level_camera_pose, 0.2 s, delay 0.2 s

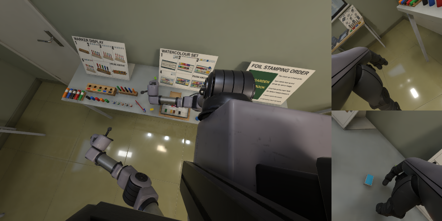R -110 845 465, 0 100 0, -10 -1 100, 25, tips 14 19 125, 23 74 126, 5 44 74, -11 40 66, -27 38 59. L -449 828 60, 0 100 0, 98 0 -19, 96, tips 15 12 123, 26 -105 124, 5 -106 125, -16 -106 122, -40 -102 103. Base. Camera 888, 0 95 31, 100 0 0
R472711366500600500490499600025t500500500i500500500m500500500r500500500l500500500 L388707265500600500598500481096t500500500i500500500m500500500r500500500l500500500 B500500500

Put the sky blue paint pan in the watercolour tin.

R463711373500600500482500598025
